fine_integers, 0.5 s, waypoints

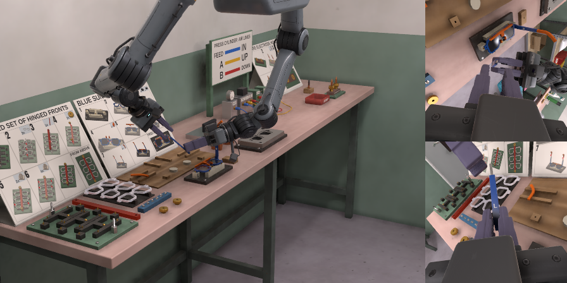R 295 -51 125, 63 73 -26, 68 -68 -27, 12. L 345 5 185, -24 -66 -71, -36 -62 69, 22. Base. Camera -836 1622 776, 50 -81 -30, -85 -52 -1
29528,-5128,12456,-19914,-5836,-13393,1211,34521,486,18467,23011,-5610,-1091,2174,0,0,0

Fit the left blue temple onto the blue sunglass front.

29484,-5151,12487,-19920,-5830,-13392,235,33597,-2458,15235,23078,-5602,-1151,2174,7,-1,2
